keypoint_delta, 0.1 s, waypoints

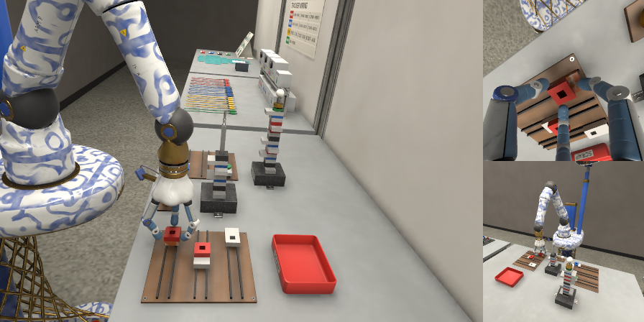R -111 470 587, -1 100 0, 83 0 55, 50, tips 0 -33 146, 29 17 147, -29 16 147. Base. Camera 513, 4 43 90, 99 -10 0

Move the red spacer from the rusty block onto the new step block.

R500500501496499495504500500t500500500i500500500m500500500 B501500500
